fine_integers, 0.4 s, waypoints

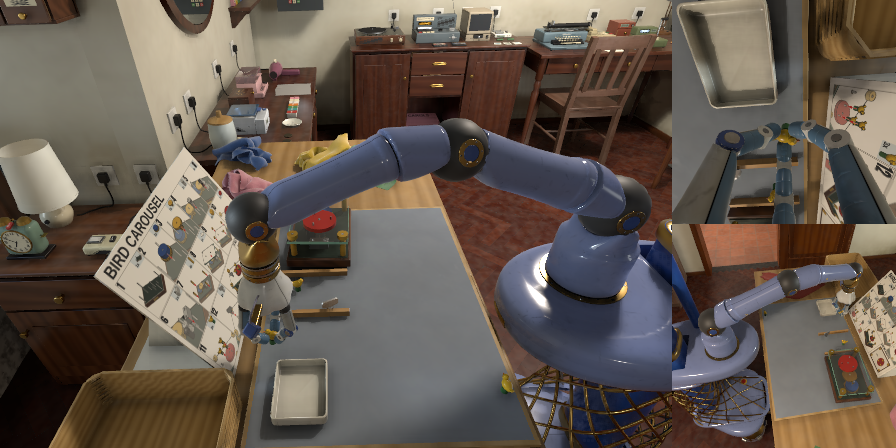R 677 125 68, 0 0 -100, 82 -57 0, 12, tips 0 -13 146, 13 7 146, -13 7 147. Base. Camera 557 602 648, 0 -81 -58, -100 2 -3
67711,12466,6835,-27798,-14608,-26,1241,0,-1303,14635,1337,695,14610,-1250,738,14657,0,0,0

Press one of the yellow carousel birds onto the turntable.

66662,7473,11478,-25092,-19012,197,29,0,-563,14250,430,280,14193,-230,96,14092,-3,16,-1
